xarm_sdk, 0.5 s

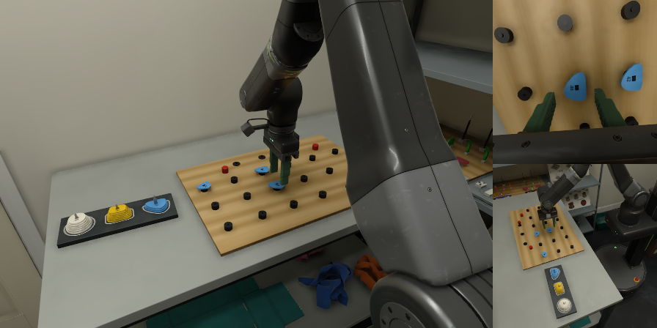R 590 -84 60, 0 0 -100, 100 -2 0, 52. Base. Camera -32 250 519, 80 -31 -52, -37 -93 -2
arm.set_servo_cartesian([589.6, -83.5, 60.2, 179.7, -0.2, 88.9])
arm.set_gripper_position(400)
base.move(0.0, 0.0, 0.0)

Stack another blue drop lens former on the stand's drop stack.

arm.set_servo_cartesian([589.7, -85.6, 58.8, 179.7, 0.0, 88.9])
